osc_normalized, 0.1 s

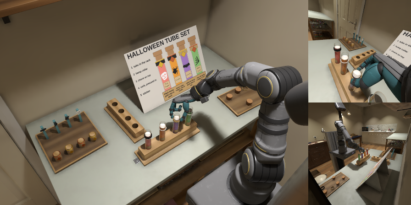R 418 41 147, -26 43 -86, 87 50 -2, 16, tips 12 19 104, 12 57 105, 5 37 53. Base. Camera -69 493 960, 55 -39 -74, -57 -82 0

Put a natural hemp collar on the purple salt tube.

[0.000, 0.000, 0.000, 0.000, 0.000, 0.000, 0.98, -0.001, -0.042, 0.011, -0.007, 0.038, 0.012, 0.000, 0.000, 0.000, 0.000, 0.000, 0.000]
